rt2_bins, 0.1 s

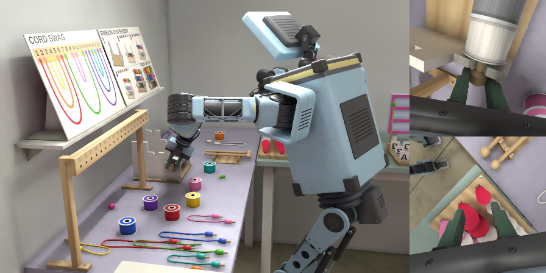R 399 -202 200, 0 0 -100, 100 0 0, 42. L 526 319 73, 37 22 -90, -78 -46 -43, 24. Base. Camera -644 1406 685, 64 -71 -29, -75 -66 -2

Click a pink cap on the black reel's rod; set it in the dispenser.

0 128 128 128 128 128 128 158 128 128 128 128 128 128 255 128 128 128
